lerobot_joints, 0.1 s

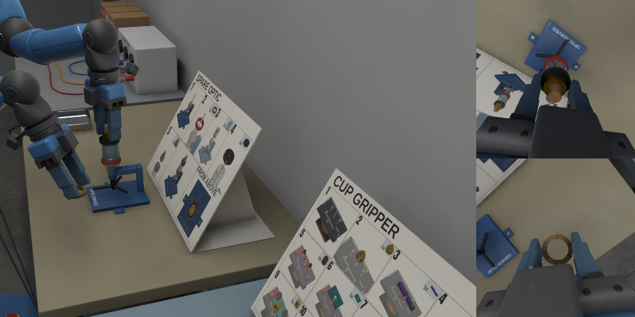R joints -1 1 102 0 -79 0, 538 -204 134, 42 1 -91, 3 -100 0, 45. L joints -26 26 80 0 -106 -99, 533 -9 175, 0 0 -100, -81 59 0, 42. Torso joints 845. Base. Camera 1040 -1197 702, -15 89 -42, 98 17 2
{"right_j1.pos": -1.3, "right_j2.pos": 1.5, "right_j3.pos": 102.2, "right_j4.pos": 0.3, "right_j5.pos": -78.8, "right_j6.pos": -0.1, "right_grip.pos": 48, "left_j1.pos": -26.4, "left_j2.pos": 25.6, "left_j3.pos": 80.3, "left_j4.pos": 0.0, "left_j5.pos": -105.8, "left_j6.pos": -99.5, "left_grip.pos": 44, "t1.pos": 845.0, "forward.pos": 0.0, "left.pos": 0.0, "turn_left.pos": 0.0}

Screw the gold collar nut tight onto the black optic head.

{"right_j1.pos": -1.3, "right_j2.pos": 1.5, "right_j3.pos": 102.2, "right_j4.pos": 0.3, "right_j5.pos": -78.8, "right_j6.pos": -0.1, "right_grip.pos": 38, "left_j1.pos": -26.3, "left_j2.pos": 25.6, "left_j3.pos": 80.2, "left_j4.pos": 0.0, "left_j5.pos": -105.8, "left_j6.pos": -72.5, "left_grip.pos": 44, "t1.pos": 845.0, "forward.pos": 0.0, "left.pos": 0.0, "turn_left.pos": 0.0}
